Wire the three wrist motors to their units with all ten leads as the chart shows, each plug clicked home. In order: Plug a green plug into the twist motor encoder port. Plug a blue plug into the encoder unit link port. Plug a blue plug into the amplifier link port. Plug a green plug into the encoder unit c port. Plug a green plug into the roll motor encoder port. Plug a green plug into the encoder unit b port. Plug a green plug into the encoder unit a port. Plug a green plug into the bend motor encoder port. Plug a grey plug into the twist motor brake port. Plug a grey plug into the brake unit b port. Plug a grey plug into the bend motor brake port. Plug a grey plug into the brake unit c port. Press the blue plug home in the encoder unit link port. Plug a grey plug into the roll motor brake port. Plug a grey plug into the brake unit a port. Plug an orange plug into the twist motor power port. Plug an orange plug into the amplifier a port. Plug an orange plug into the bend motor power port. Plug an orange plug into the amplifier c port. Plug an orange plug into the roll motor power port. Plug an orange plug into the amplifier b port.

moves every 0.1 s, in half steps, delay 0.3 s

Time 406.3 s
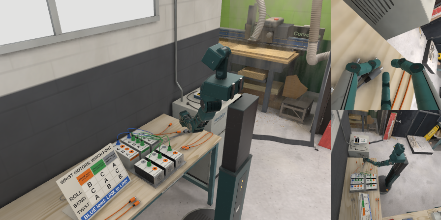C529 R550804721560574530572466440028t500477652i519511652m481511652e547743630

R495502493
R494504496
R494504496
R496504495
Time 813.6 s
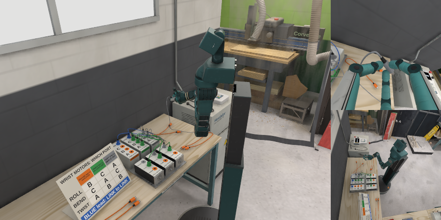C529 R508715688450541576582496557015t500484651i514508651m487508651e552734604

Ri492490494m505503498
Ri493490494m505503498
Ri493490495m505503499
Ri493490495m505503499
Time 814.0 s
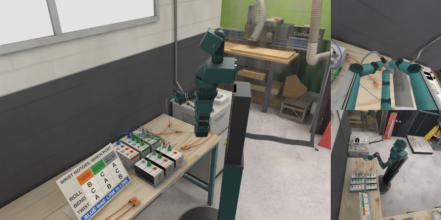C529 R508716687449542575582497557015t500484651i514508651m487508651e552734604

Rt501505497i492490494m505503499
R496498500t501505497i492489494m505503498
R488498498i492489495m505503499
R479496496500498500500i493490495m505503499
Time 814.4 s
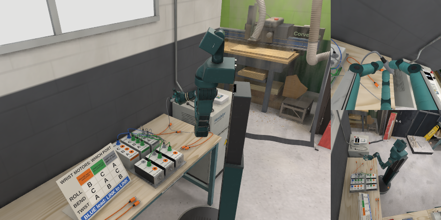C529 R508716687449542575582497557015t500484651i514508651m487508651e552734604

R471494493500496500500i493490495m505503499
R466492492500494500500t501504498i492490494m505503499
R467494494500494500500t501504498i492489494m505503499
R469494493500494500500t501504498i492489494m505503499
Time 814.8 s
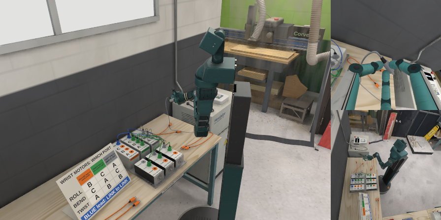C529 R505716687449543575581497558015t500484650i514508651m487508651e551734604

R470492491500494500500i493490495m505503499
R472492490500494500500i493490495m505503499
R472490490500494500500i492490495m505503499
R472490490501494502500i492490494m505503498
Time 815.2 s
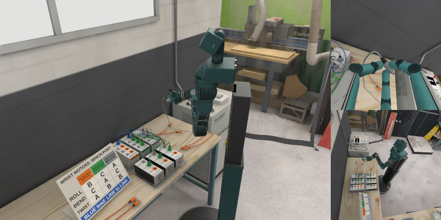C529 R498715685446543572579496561015t500484650i514508651m487508651e549734606

R471490493501494502500i492490494m505503498
R471492493501494502500t501504498i492490494m505503498
R471490493500494500500i493490495m505503499
R469488493500494500500i493490495m505503499
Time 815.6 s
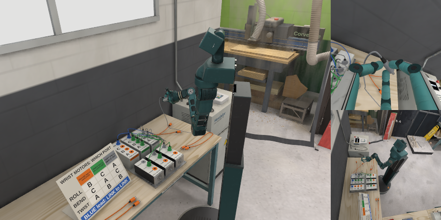C529 R492713683443542570576496564015t500484650i514508651m487508651e547733607

R469488493501494502500i493490495m505503499
R471488493501494502500i493490495m505503499
R473486492503494501500i493490495m505503499
R473486492503494501500i493490495m505503499
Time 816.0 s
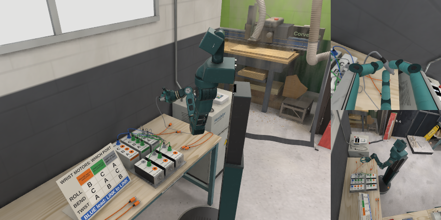C529 R486710682440542568574497568015t500484650i514508651m487508650e545732609

R473486492503494503500i493490495m505503499
R478488494501494502500i493490495m505503499
R485492495501496502500i493490495m505503499
Ri493490495m505503499
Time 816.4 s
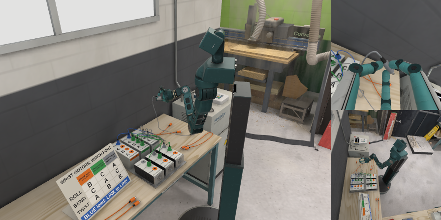C529 R480708680437541566571496571015t500484650i514508651m487508650e543731611

R497500499i493490495m505503499
Ri493490495m505503499
Ri493490495m505503499
Ri493490495m505503499
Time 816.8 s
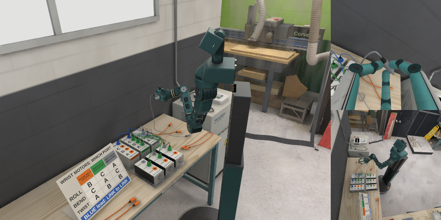C529 R476706679434539564569497572015t500484650i514508651m487508650e541731612

R502506499499500498500i493490495m505503499
R501514497498500496500i493490495m505503499
R502526495495502493500i493490495m505503499
R501536493494502492500i493490495m505503499
R503542492494502492500t501504498i493490495m505503499
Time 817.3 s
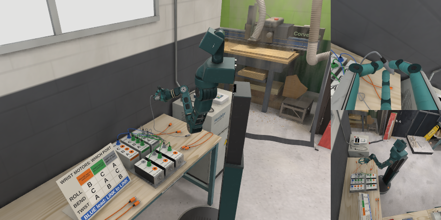C529 R476707679435540564569496572015t500484650i514508651m487508651e541731611

R507542491495502489500t501504498i492490495m505503499
R509542490495502489500t501504498i492490495m505503499
R511542489494502492500i492490495m505503499
R513540490494502492500t501504498i492490494m505503498
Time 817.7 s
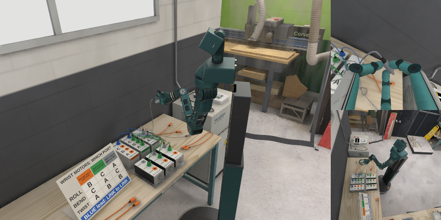C529 R477715677438546564570495572015t500484650i514508651m487508651e542732608

R516540491494502492500t501504498i492490494m505503498
R518538490496502491500i492490495m505503499
R518538490496500491500t501504498i493490495m505503499
R520536490495500493500t501504498i493490495m505503499
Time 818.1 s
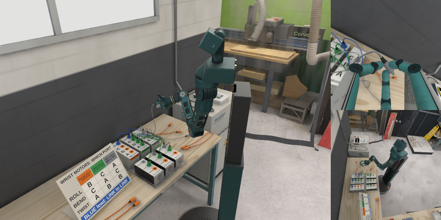C529 R480724675442552563570492571015t500484650i514508651m487508650e543734604

R522536491495500493500i492490495m505503499
R527534491496500495500i492490495m505503499
R527534493496500495500i492490495m505503499
R526534494496498495500i492490494m505503498
